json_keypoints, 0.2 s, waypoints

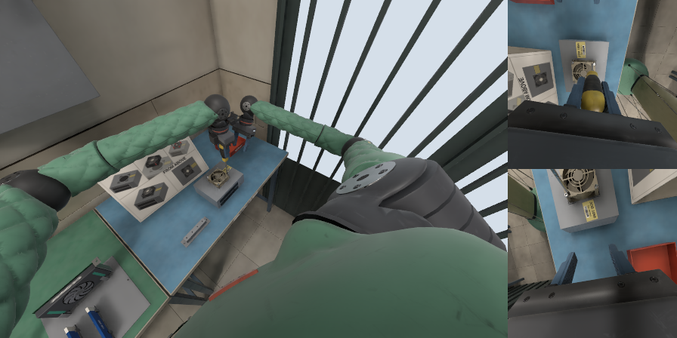R 684 -402 163, -12 41 -91, 96 28 0, 60. L 611 -275 254, 2 1 -100, -100 -9 -2, 29. Base. Head -38 50. Camera 126 -55 770, 50 -39 -77, -62 -79 0
{"right": {"points": [697.6, -450.6, 272.0, 645.4, -413.0, 163.2, 721.8, -390.5, 163.4]}, "left": {"points": [609.4, -276.0, 373.6, 587.0, -277.2, 253.2, 635.6, -272.7, 254.0]}, "base": [0.0, 0.0, 0.000], "head": [-0.664, 0.872]}

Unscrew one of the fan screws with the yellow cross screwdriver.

{"right": {"points": [697.7, -450.6, 271.9, 645.4, -413.0, 163.0, 721.9, -390.5, 163.3]}, "left": {"points": [609.5, -275.8, 371.4, 599.8, -275.8, 251.4, 619.7, -274.1, 251.5]}}
